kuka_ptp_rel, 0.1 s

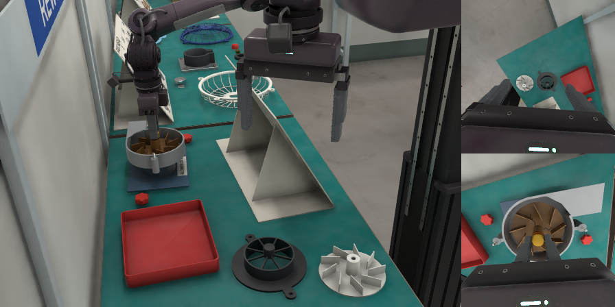R joints 25 41 -23 59 -73 -42 -93, 476 -405 902, -1 0 -100, -23 -97 0, 25. L joints 130 62 -124 136 -79 14 -145, 344 236 1208, 0 0 -100, 82 -57 0, 110. Torso joints 946. Base. Camera 562 795 1514, -20 -84 -50, -97 26 -4

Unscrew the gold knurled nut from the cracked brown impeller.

R: PTP_REL {A1 0.81, A2 0.54, A3 -1.63, A4 0.08, A5 -0.09, A6 0.96, A7 -4.97}
R: GRIP(0.0)
L: PTP_REL {A1 -0.03, A2 -0.03, A3 -0.01, A4 -0.08, A5 0.02, A6 0.00, A7 -0.05}
